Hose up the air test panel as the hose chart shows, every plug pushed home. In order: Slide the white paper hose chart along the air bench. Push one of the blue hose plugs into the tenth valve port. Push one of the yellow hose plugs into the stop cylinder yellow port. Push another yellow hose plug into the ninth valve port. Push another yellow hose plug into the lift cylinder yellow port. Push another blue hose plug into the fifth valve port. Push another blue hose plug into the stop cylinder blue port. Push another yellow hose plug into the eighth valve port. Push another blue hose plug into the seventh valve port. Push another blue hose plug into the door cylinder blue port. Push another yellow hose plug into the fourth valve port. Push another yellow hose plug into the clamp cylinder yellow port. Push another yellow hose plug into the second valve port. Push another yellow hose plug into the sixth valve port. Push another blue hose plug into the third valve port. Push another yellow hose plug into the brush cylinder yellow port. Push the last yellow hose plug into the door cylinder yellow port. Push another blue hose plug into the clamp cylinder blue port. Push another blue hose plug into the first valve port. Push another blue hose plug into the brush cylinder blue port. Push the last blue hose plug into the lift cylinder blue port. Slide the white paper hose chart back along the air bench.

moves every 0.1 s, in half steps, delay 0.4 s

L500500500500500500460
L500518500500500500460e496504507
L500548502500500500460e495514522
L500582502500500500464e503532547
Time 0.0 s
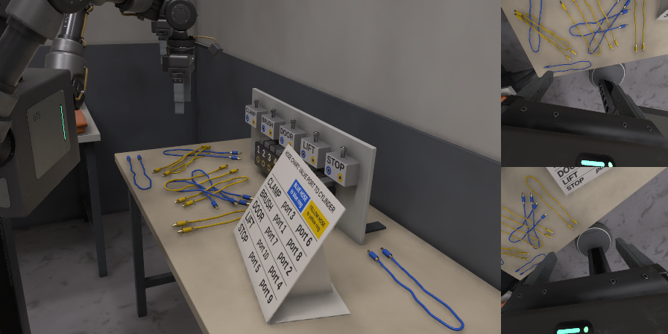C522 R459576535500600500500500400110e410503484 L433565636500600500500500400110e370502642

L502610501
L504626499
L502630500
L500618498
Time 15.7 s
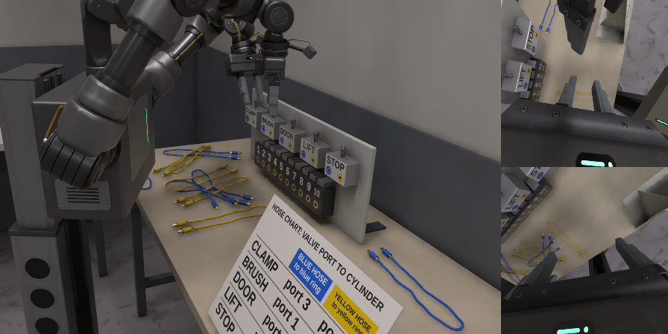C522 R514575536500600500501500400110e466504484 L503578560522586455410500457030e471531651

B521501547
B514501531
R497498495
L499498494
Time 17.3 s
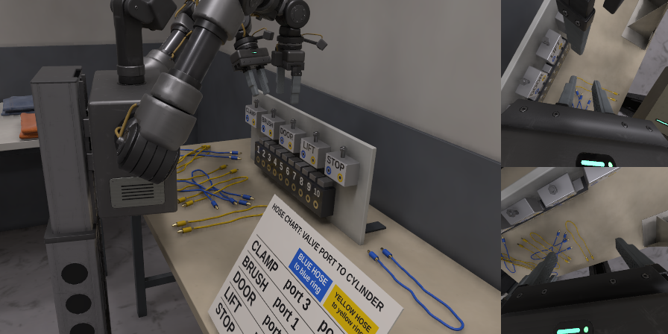C522 R525576566500600500526500403110e492504504 L508579587532586461423500436030e454531667

R510498500502520501500
R513496501503526503500
R515494501505532505500e513504493
R518496500506538507500e514504490
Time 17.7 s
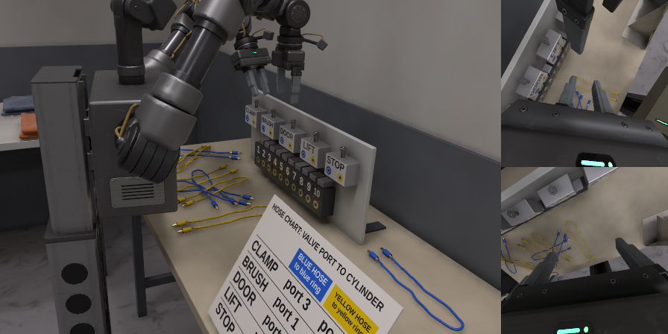C522 R525575566499600500524500403110e492504504 L508579587532586461423500436030e454531667

R522494499504544509500e518506491
R526494498504548509500e522508490
R528494497504554509500e524510488
R532496496505560511500e525514486
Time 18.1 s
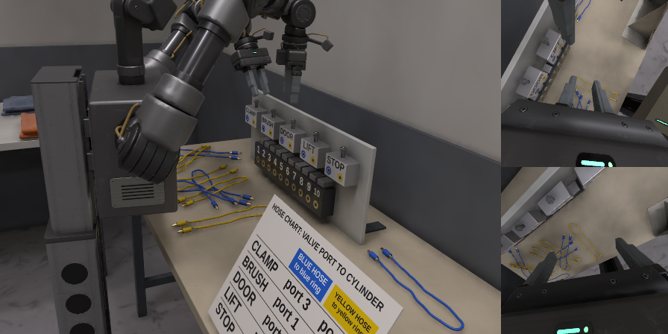C522 R528575566497600503505503400110e494505503 L509579587532586461423500436030e454531667

R535494493505564513500e529514485
R537494493504568517500e531514484
R541496490503572520500e531516484
R544498487501576520500e531518484
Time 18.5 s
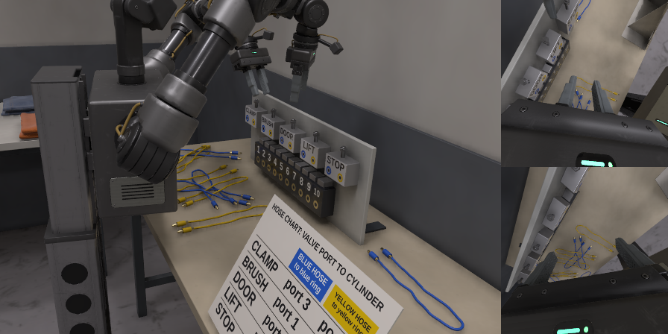C522 R533574566492599509468506405110e499506501 L508579587532586461423500436030e454530667

R544498487499578523500e533520484
R548500484500582525500e534520481
R549502482498582525500e532522480
R551504479497584530500e533524482
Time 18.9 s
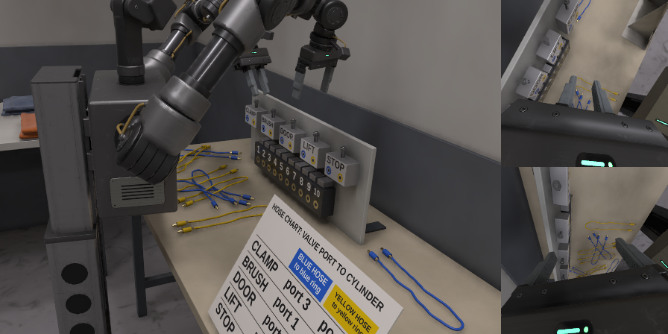C522 R543572564486597518420499440110e507511497 L508579587532586461423500436030e454531667

R552504477496584532500e532524480
R553506472494584532500e532524480
R554508470492586535500e532526480
R552510469492584535500e530528478
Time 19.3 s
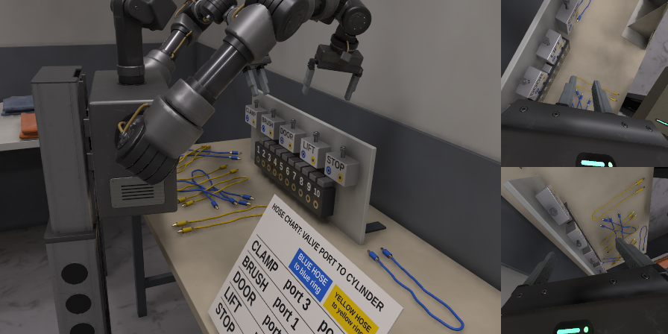C522 R552572561482595526402484489110e513515494 L508579587532586461423500436030e454531667

R552514467492582535500e530530478
R549514465491580537500e530530478
R549514463491578539500e526528479
R546516462491576537500e526528479
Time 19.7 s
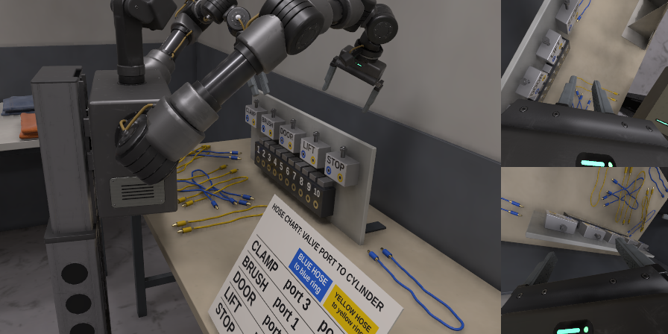C522 R564574556477591535423461550110e520520490 L509579587532586461423500436030e454530667

R544518462491572537500e524528480
R540518463491568537500e520526481
R538518462491564537500e520528483
R536518464492560535500e518526483
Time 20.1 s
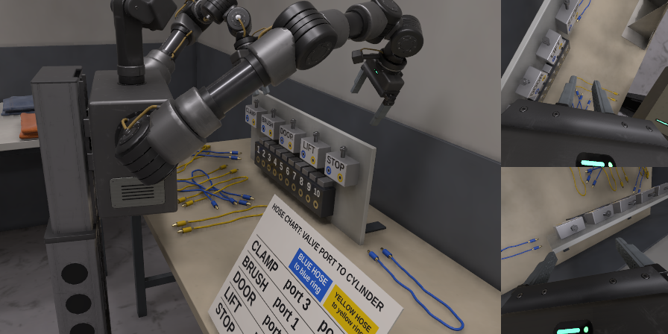C522 R575577548476587544479452585110e526527485 L509579587532586461423500436030e454531667

R533518465492556533500e517524484
R529518466491552531500e515522484
R527516467493548529500e511520487
R523516470494542526500e511520487
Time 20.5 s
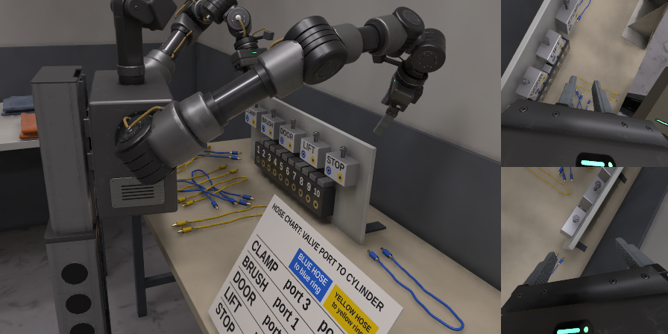C522 R585581538476583551544462582110e532534480 L509579587532586461423500436030e454531667

R520514474496538524500e509518487
R517512477495532520500e508514490
R514510480496526517500e506512492
R511508485497522513500e504510493
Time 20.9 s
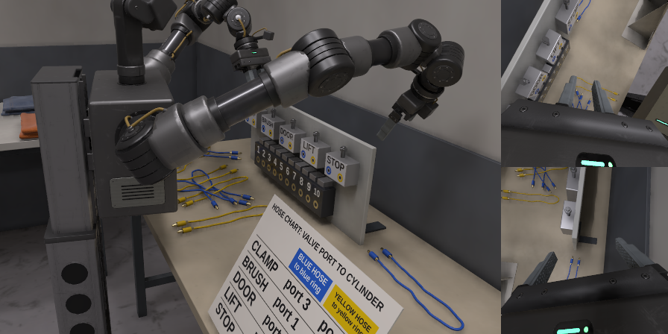C522 R591585532478581555576479562110e534538478 L509579587532586461423500436030e454531667

R507506488498516509500e503506495
R504502493499510506500e501504498
R501500498499504504500
hold
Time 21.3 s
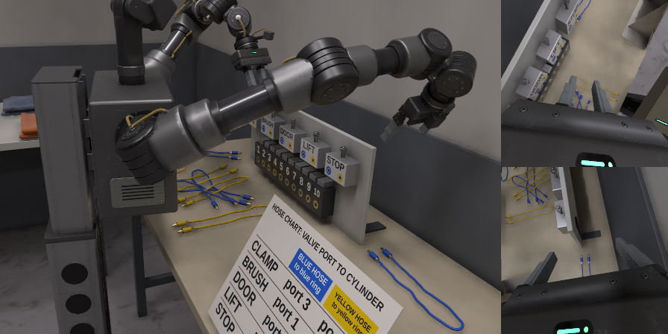C522 R595588526479579557591494541110e536541475 L509579587532586461423500436030e454531667

hold
hold
hold
R500528498500500500460
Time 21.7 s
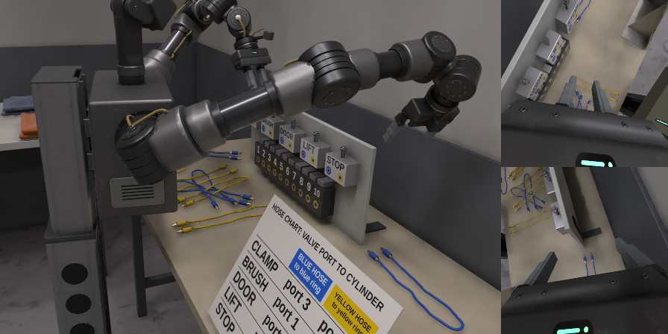C522 R596588525480579558594500533110e536542475 L509579587532586461423500436030e454531667

R500558498500500500460
R501584498500500500460
R503602495500500500460
R501612496500500500460
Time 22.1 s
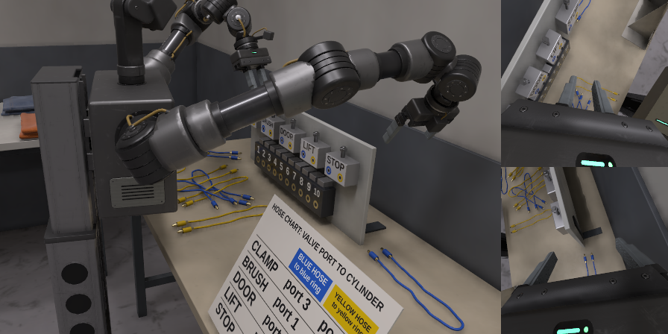C522 R596591525479579558594500534110e537543474 L508579587532586461423500436030e454531667

R500612498500500500460
R498610500500500500468
R499608502
R499610502
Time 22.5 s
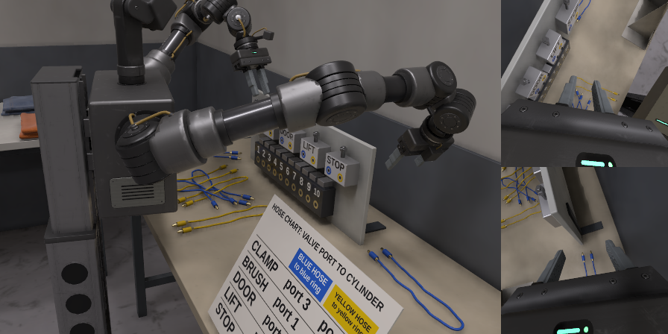C522 R596609524479579558594500534069e540550470 L509579587532586461423500436030e454531667

R500610502
R500596500
R500578500
R500556500
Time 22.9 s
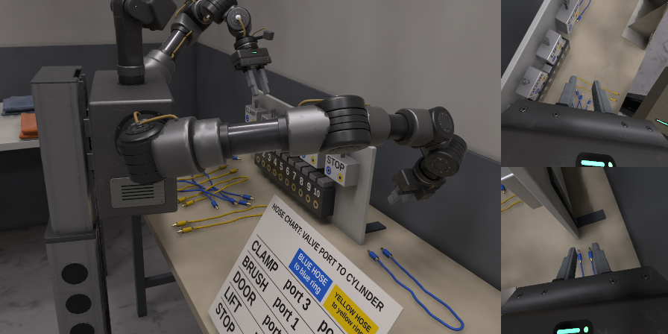C522 R596633524479579558594501534030e544564466 L508579587532586461423500436030e454531667

R500536500
R502516500
hold
R500500500
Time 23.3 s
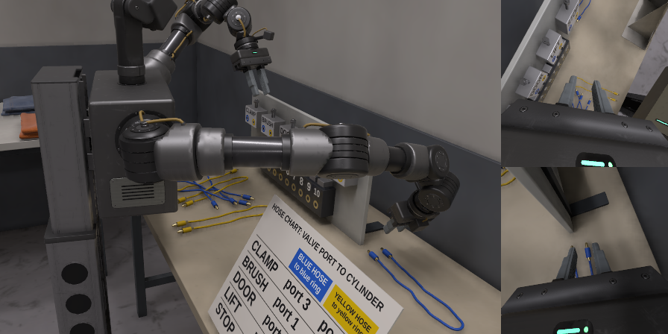C522 R596653525479579558594501534030e545578468 L509579587532586461423500436030e454531667

hold
R498504500
R497524503
R495548505
R497558505
R499556502
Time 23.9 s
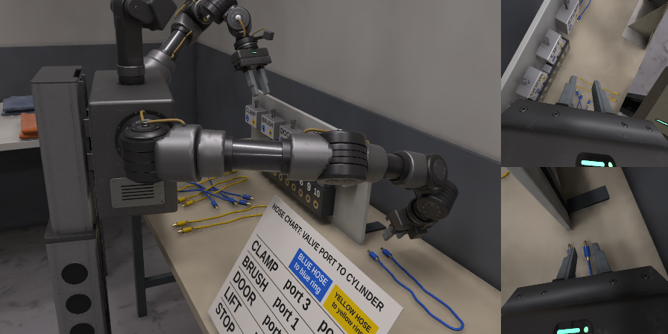C522 R596657525479579558594500534030e545582468 L509579587532586461423500436030e454531667

R500538500
R500520500
hold
hold
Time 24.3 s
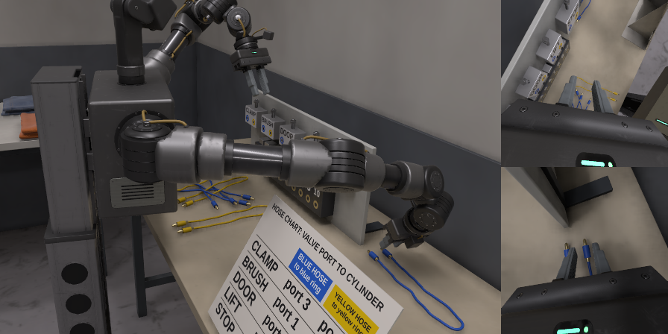C522 R595665525479579558594501534030e545588470 L509579587532586461423500436030e454531667

R500500500500500498470
hold
hold
hold
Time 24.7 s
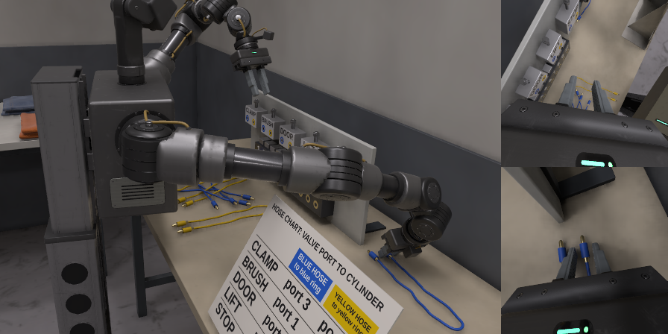C522 R595671526479579558594500534030e545592472 L509579587532586461423500436030e454531667

hold
hold
R498474500
R498444500
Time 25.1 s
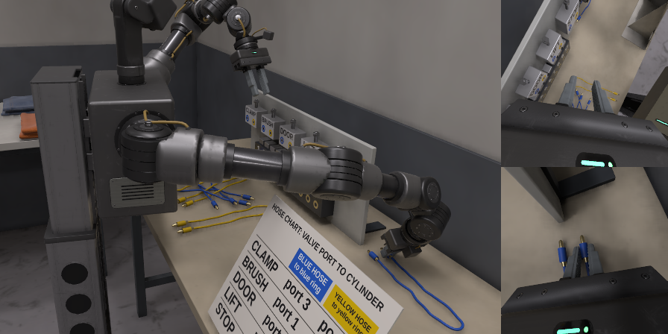C522 R595671525480579558594500534014e545592472 L508579587532586461423500436030e454531667

R500414498
R498398500
R500388500
R500392500e492426492
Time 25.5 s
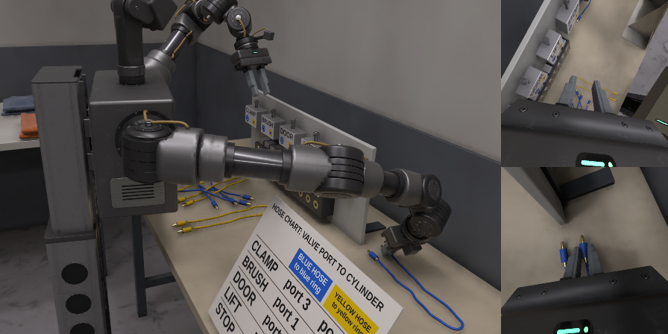C522 R595667526480579558594500534013e545590471 L509579587532586461423500436030e454531667

R500406500e494436493
R498422500e493450498
R500442498e494464501
R500462498
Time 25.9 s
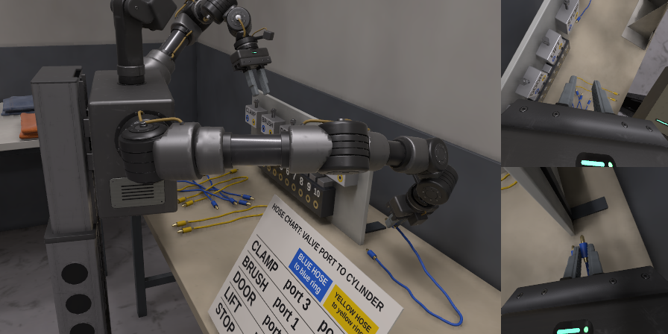C522 R595645526480579558594499534013e545576466 L509579587532586461423500436030e454531667

R500480500
hold
hold
hold
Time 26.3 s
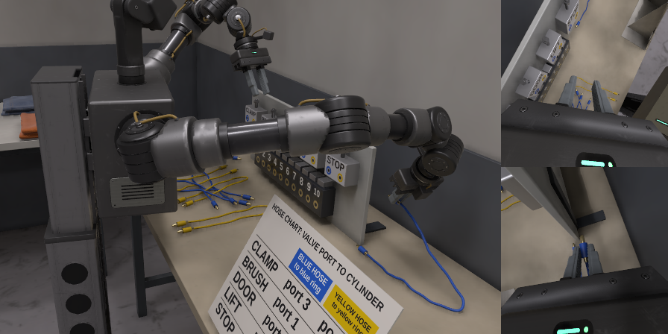C522 R595629525480579558594500534013e543564465 L508579587532586461423500436030e454531667

R500498500
R500494500 L500494500
R500486500e500486500 L500486500e500486500
R500476500e500476500 L500476500e500476500
R500468500e500468500 L498470499e500468500
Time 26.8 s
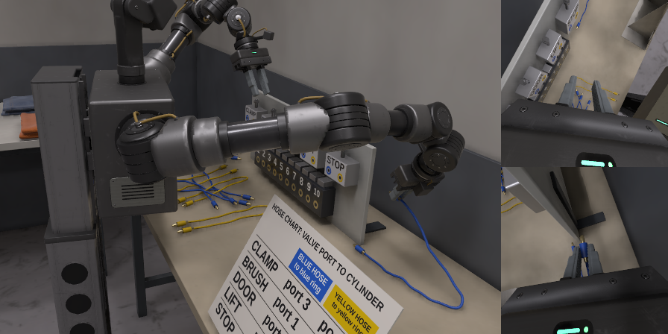C522 R595628525479579558594500534013e543562465 L509579587532586461423500436030e454530667

R498462500e500464500 L498462500e500464500
R498454500e500458500 L500454500e500458498
R500450500e498454500 L500450500e498456499
R500454500e500456502 L500454500e500458498
